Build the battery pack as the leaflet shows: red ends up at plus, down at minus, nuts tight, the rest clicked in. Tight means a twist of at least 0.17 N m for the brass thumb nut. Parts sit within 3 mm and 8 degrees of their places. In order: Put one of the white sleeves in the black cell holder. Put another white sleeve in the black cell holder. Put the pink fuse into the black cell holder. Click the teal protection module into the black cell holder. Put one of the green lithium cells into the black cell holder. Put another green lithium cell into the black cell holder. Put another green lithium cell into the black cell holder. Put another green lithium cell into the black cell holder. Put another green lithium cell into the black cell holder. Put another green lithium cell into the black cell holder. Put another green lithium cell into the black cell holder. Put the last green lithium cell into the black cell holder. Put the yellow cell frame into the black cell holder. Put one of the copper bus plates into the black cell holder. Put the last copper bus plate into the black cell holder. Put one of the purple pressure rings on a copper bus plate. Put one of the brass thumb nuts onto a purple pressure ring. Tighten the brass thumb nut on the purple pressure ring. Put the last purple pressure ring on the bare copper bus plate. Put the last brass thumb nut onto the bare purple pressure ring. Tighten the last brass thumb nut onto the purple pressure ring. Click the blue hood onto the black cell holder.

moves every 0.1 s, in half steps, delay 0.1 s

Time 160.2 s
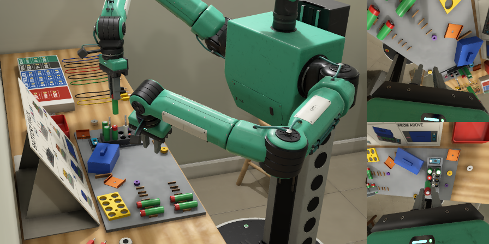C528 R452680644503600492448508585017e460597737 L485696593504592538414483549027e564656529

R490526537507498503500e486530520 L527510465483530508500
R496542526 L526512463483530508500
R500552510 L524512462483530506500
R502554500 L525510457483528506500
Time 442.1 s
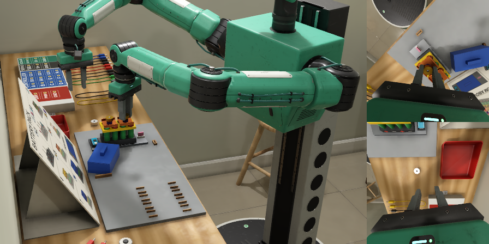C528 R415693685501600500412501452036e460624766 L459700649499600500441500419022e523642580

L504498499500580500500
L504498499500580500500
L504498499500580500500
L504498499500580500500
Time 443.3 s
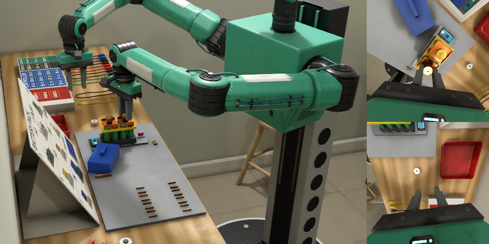C528 R415693685501600500412501452036e460624766 L459700649500600500435500576022e522645580

L502498500500580500500
L502498500500580500500
L502498500500580500500
L504498499500580500500
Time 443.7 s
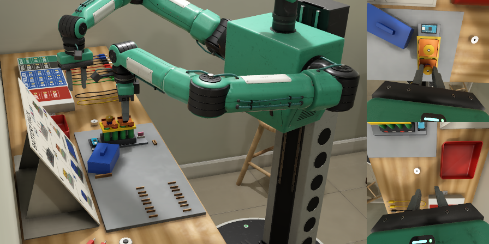C528 R415692685501600500412501452036e460624766 L459700649500600500489500599022e522646580

L504498499500566500500
L504498499500536500500
hold
hold
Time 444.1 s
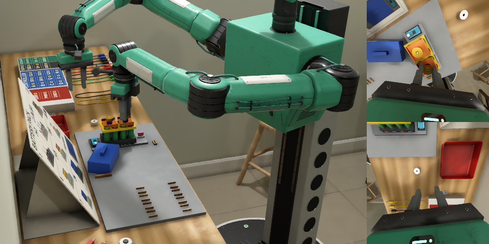C528 R415693685501600500412501452036e460624766 L459700649500600500533500594022e522647580

L504498499500500500515
L504498499500500500513
hold
hold
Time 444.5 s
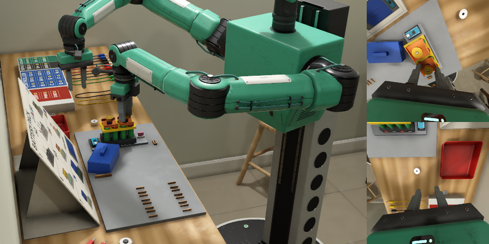C528 R415693685501600500412501452036e460624766 L459700649500600500534500594037e522647580

hold
hold
hold
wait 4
L502498500500488500500
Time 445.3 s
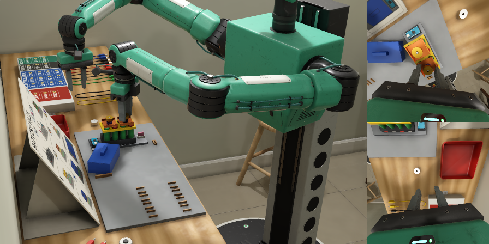C528 R415693685501600500412501452036e460624766 L460700649501600500534500594035e522647580

L502498500500464500500
L502498500500446500500
L504498501500438502500
L504498501500436502500
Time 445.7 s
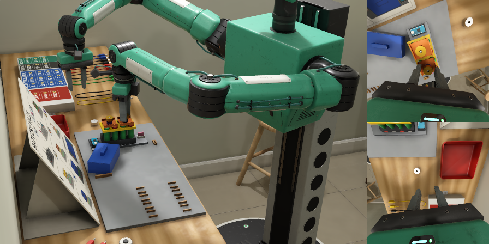C528 R415693685501600500412501452036e460624766 L459700649501600500511500599035e522647580

L504498499500438500500
L502498500500438500500
L502498500500438500500
L504498499500438500500
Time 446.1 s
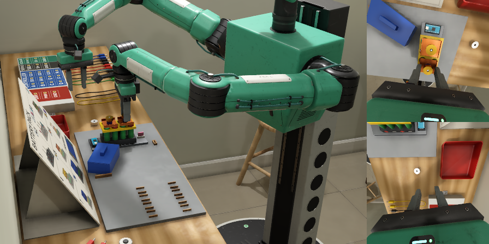C528 R415693685501600500412501452036e460624766 L459701649500600500465500594035e522646580

L504498499500438500500
L502498500500438500500
L502498500500436500500
L502496500500438502500
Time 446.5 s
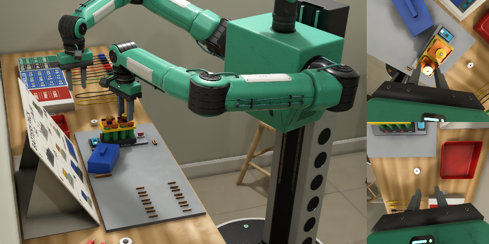C528 R415693685501600500412501452036e460624766 L459701649500600500427500568035e522645580

L504496499500438502500
L503498497500436500500
L504498499500438500500
L502498500500438500500
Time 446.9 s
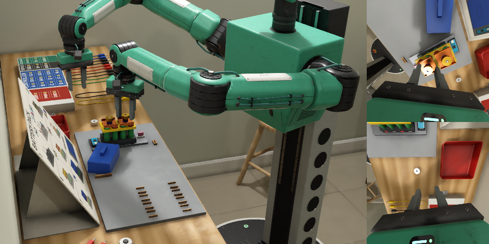C528 R415693685501600500412501452036e460624766 L459700649500600500404500528035e522644580

L502498501500438500500
L502498500500436500500
L504498499500438502500
L504498499500438502500
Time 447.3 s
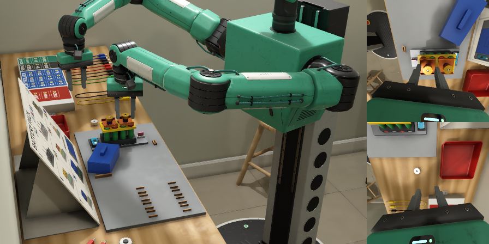C528 R415693685501600500412501452036e460624766 L459700649500600500402500482035e522643580

L504498499500438500500
L502498500500436500500
L502498500500438500500
L504498499500438500500
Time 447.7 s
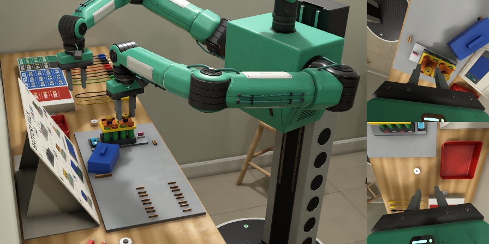C528 R415693685501600500412501452036e460624766 L459700649499600500420499440035e522642580

L504498499500438502500
L504498499500436502500
L502498500500450500500
L502498500500474500500
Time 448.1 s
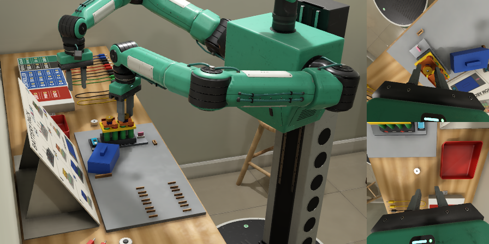C528 R415693685501600500412501452036e460624766 L459700649499600500456499410035e523641580

hold
hold
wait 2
L502498501
hold
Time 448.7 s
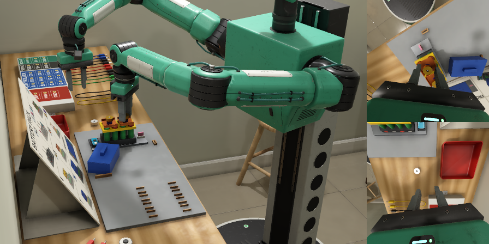C528 R415693685501600500412501452036e460624766 L459700649499600500466499406035e523641580

hold
hold
L504498499500500500496
hold
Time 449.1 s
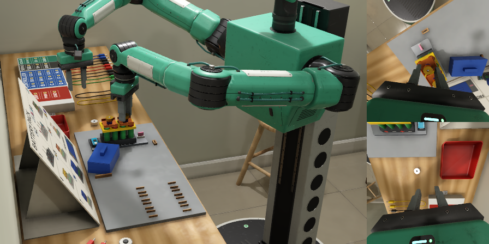C528 R415693685501600500412501452036e460624766 L459700649499600500466499406034e522641581

L504498499500500500496
hold
L502498500500500500496
hold
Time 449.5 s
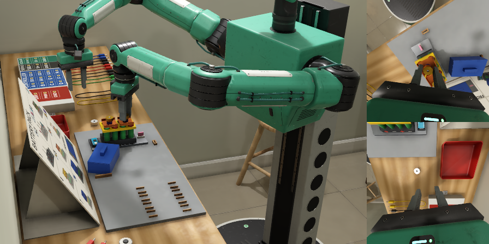C528 R415693685501600500412501452036e460624766 L459701649499600499466499406023e522641580

L502498500500500500496
hold
L504498499500500500496
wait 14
L502498500500514500500
L502498500500546500500
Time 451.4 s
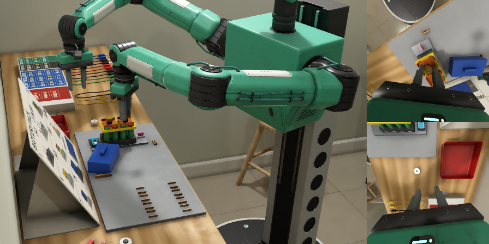C528 R415693685501600500412501452036e460624766 L459701649500600499466499406022e522641581

L504498499500572500500
L504498499500580500500
L504498499500580500500
L502498500500580500500
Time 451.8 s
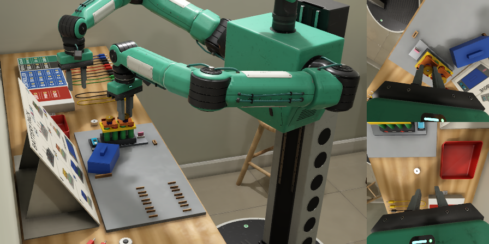C528 R415693685501600500412501452036e460624766 L459701649499600500429499430022e522642580

L502498500500582500500
L502498500500580500500
L504498499500580500500
L504498499500582500500
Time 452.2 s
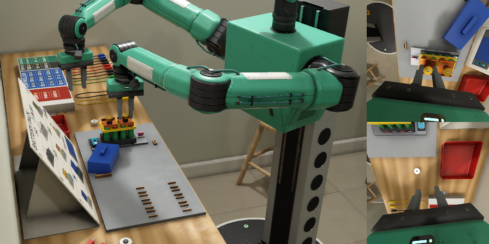C528 R415692685501600500412501452036e460624766 L459701649499600500402499481022e522643580

L504498499500582500500
L504498499500580500500
L504498499500580500500
L502498500500580500500
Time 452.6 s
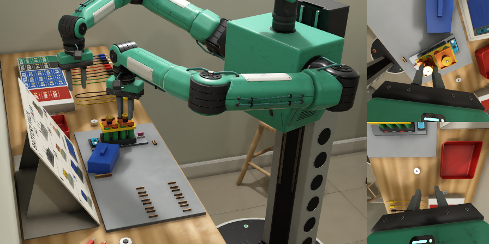C528 R415693685501600500412501452036e460624766 L459701649500600500408499540022e522644580

L502498500500582500500
L502498500500582500500
L504498499500580500500
L504498499500580500500
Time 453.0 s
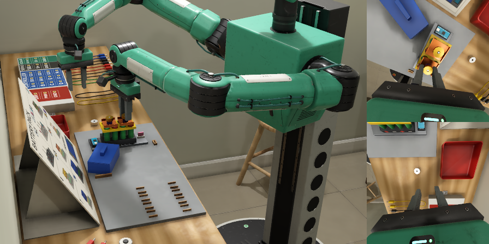C528 R415692685501600500412501452036e460624766 L460701649500600501447499585022e522646580

L504498499500580500500
L502498500500580500500
L502498500500582500500
L502498500500566500500
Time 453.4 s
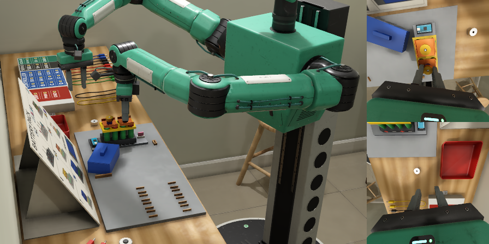C528 R415693685501600500412501452036e460624766 L460701649500600501504499600022e522646580

L502496500500534500500
hold
hold
L504498499500500500514
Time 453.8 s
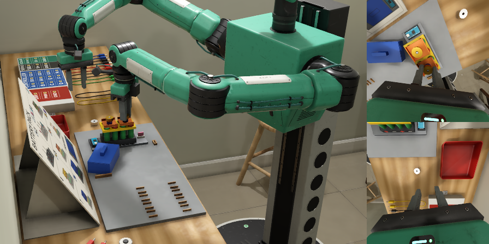C528 R415693685501600500412501452036e460624766 L460701649501600500534499594022e522647580

L504498499500500500513
hold
hold
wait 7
L502498500500488500500
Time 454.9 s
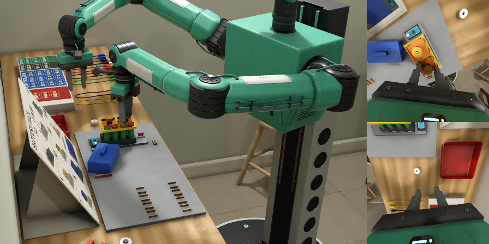C528 R415693685501600500412501452036e460624766 L460701649501600500534499594035e522647580

L502498500500464500500
L502498501500446500500
L502498501500438502500
L502498500500436502500
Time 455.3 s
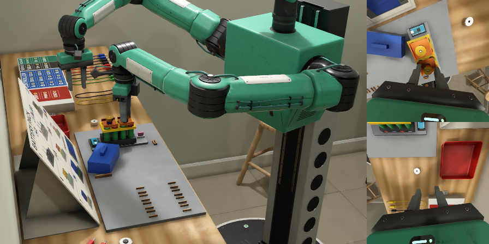C528 R415693685501600500412501452036e460624766 L460701649501600501512499599035e522647580

L503498497500436500500
L503498497500438500500
L502498500500438500500
L502498500500438500500
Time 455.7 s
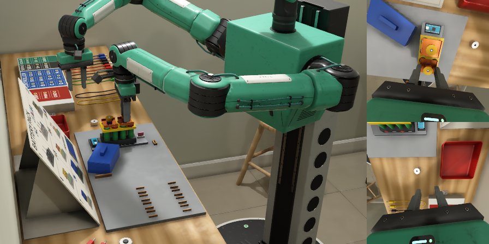C528 R415693685501600500412501452036e460624766 L460701649500600501465499594035e522646580

L502498500500438500500
L504498499500438500500
L504498499500436500500
L502498500500438502500
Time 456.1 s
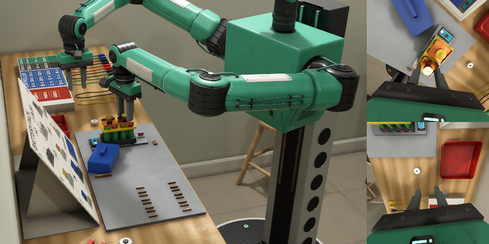C528 R415693685501600500412501452036e460624766 L459701649500600501427500568035e522645580

L502496501500438502500
L502496501500438500500
L502498501500438500500
L504498499500438500500
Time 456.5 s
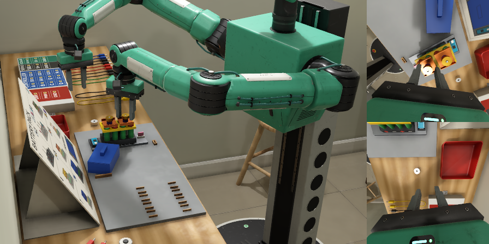C528 R415693685501600500412501452036e460624766 L459701649499600500404499528035e522644580

L504498499500438500500
L504498499500438500500
L504498499500438502500
L504498499500436502500
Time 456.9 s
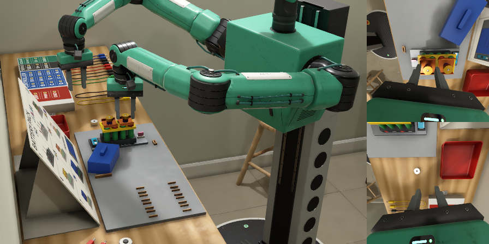C528 R415693685501600500412501452036e460624766 L459701649500600500402500482035e522643580

L501498498500438500500
L502498500500438500500
L502498500500438500500
L504498499500438500500
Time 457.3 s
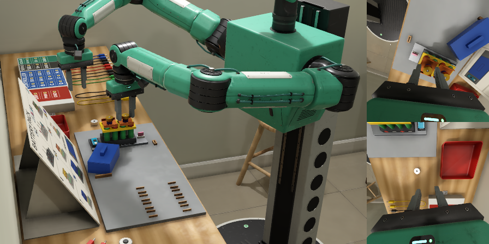C528 R415693685501600500412501452036e460624766 L459701649499600500420499440035e522642580

L504498499500438502500
L504498499500438502500
L502498500500448500500
L502498501500472500500
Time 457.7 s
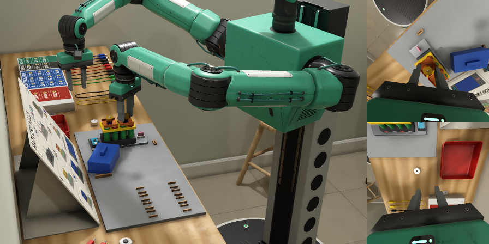C528 R415693685501600500412501452036e460624766 L459701649499600500455499411035e523641580

hold
hold
hold
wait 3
L504498499500500500496
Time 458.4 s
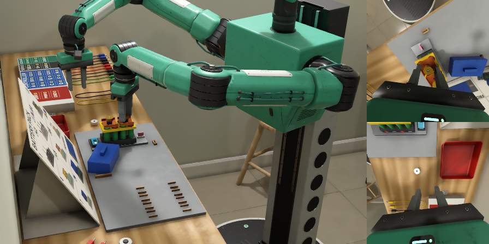C528 R415693685501600500412501452036e460624766 L459701649499600499467499406035e522640580

hold
L502498500500500500496
L502498500
L502498500500500500496
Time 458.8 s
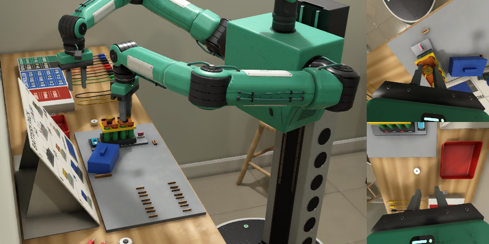C528 R415693685501600500412501452036e460624766 L459701649499600499467499406027e522640580

hold
L504498499500500500496
hold
L504498499500500500496
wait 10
L502498500
hold
hold
hold
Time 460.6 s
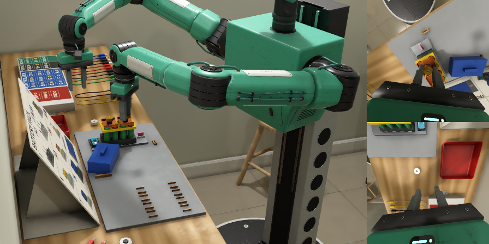C528 R415692685501600500412501452036e460624766 L459701649499600499467499406022e522641581

L502498500500516500500
L502498500500546500500
L504498499500570500500
L504498499500580500500
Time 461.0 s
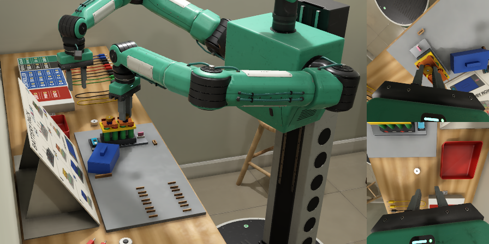C528 R415693685501600500412501452036e460624766 L459701649499600500447499415022e522641581

L504498499500580500500
L504498499500582500500
L504498499500582500500
L504498499500580500500
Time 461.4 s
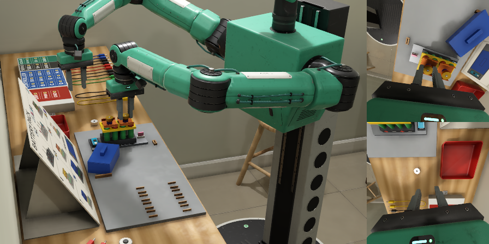C528 R415693685501600500412501452036e460624766 L459701649499600500408499460022e522642580

L504498499500580500500
L504498499500582500500
L504498499500580500500
L504498499500580500500
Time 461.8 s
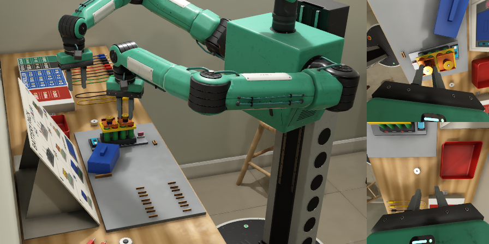C528 R415693685501600500412501452036e460624766 L459701649499600501402499519022e522644580

L504498499500580500500
L504498499500582500500
L502498500500580500500
L502498500500580500500
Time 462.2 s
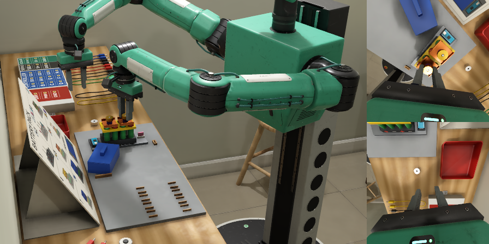C528 R415693685501600500412501452036e460624766 L460701649500600501430499571022e522645579

L502498500500580500500
L502498500500580500500
L502498500500580500500
L504498499500582500500
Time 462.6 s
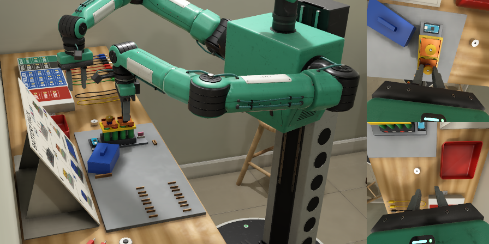C528 R415692685501600500412501452036e460624766 L460701649500600501481499598022e522646580

L504498499500582500500
L504498499500566500500
L504498499500534500500
hold
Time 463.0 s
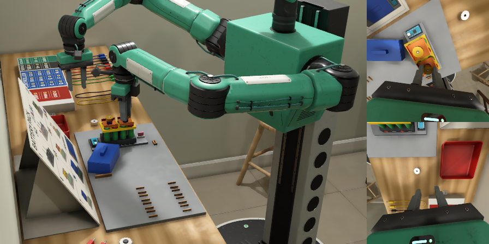C528 R415693685501600500412501452036e460624766 L460701649501600501532499595022e522647580

hold
L504498499500500500514
L504498499500500500513
hold
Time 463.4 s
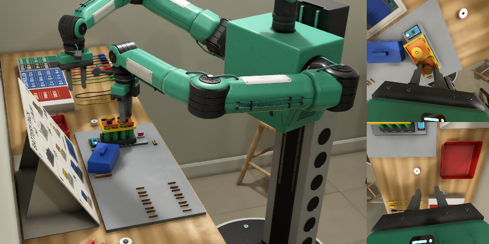C528 R415693685501600500412501452036e460624766 L460701649501600501534499594036e522647580

hold
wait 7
L502498500500488500500
L502498500500464500500
L502498501500446500500
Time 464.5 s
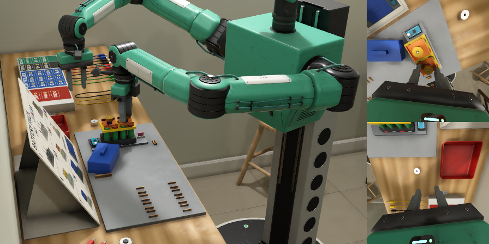C528 R415693685501600500412501452036e460624766 L460701649501600501527499596035e522647580

L502498501500438502500
L502498500500438502500
L501498498500436500500
L503498497500436500500
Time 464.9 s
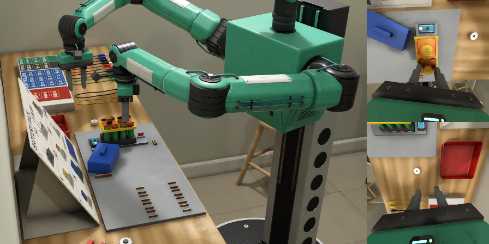C528 R415693685501600500412501452036e460624766 L459701649500600501483499598035e522646580

L504498499500438500500
L504498499500438500500
L502498500500438500500
L502498500500438500500
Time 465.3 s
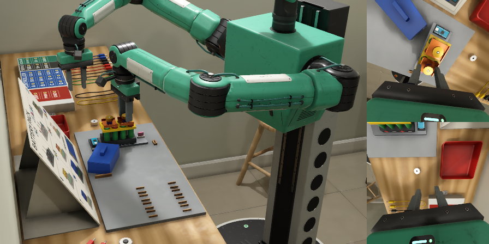C528 R415693685501600500412501452036e460624766 L460701649500600501440499580035e522646580

L502498501500438500500
L502496501500436502500
L502496500500438502500
L503498497500438500500
